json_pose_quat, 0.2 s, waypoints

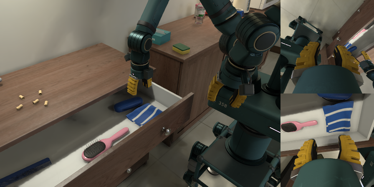R 420 -373 878, 0 0 -100, -100 0 0, 54. L 420 -40 1007, 0 -15 -99, 48 -87 13, 37. Camera 917 136 1365, -57 -58 -59, -72 70 1
{"right": {"position": [0.420, -0.373, 0.878], "rotation": [0.001, 0.706, -0.708, 0.000], "gripper": 0.054}, "left": {"position": [0.420, -0.040, 1.007], "rotation": [0.071, 0.966, 0.248, -0.018], "gripper": 0.037}}

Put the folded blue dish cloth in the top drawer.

{"done": true}
